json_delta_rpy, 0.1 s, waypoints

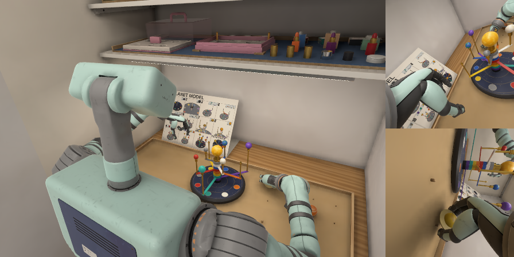R 609 -159 27, 75 10 -66, -3 99 10, 29, tips 13 18 104, 20 62 105, 5 56 105. L 531 236 196, -9 -15 -98, -87 50 0, 32, tips 13 -9 105, 13 -69 105, 5 -36 63. Base. Camera -220 -345 737, 72 50 -48, 54 -84 -6

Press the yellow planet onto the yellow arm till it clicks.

{"right": {"position": {"x": -0.3, "y": 0.8, "z": -0.2}, "grip": 0.18, "thumb": {"thumb_x": 0.1, "thumb_y": 4.1, "thumb_z": -0.5}, "index": {"index_x": -1.0, "index_y": -4.5, "index_z": 0.1}, "middle": {"middle_x": 0.0, "middle_y": -4.0, "middle_z": -1.0}}, "left": {"position": {"x": 0.0, "y": -0.2, "z": 0.0}, "rotation": {"roll": 0.3, "pitch": -0.1, "yaw": 0.8}, "grip": 0.40, "thumb": {"thumb_x": 0.1, "thumb_y": 0.9, "thumb_z": 0.0}, "index": {"index_x": 0.0, "index_y": -0.2, "index_z": 0.0}, "middle": {"middle_x": 0.0, "middle_y": 0.0, "middle_z": 0.1}}, "base": {"forward": 0.2, "left": 0.6, "turn_left": 0.0}}
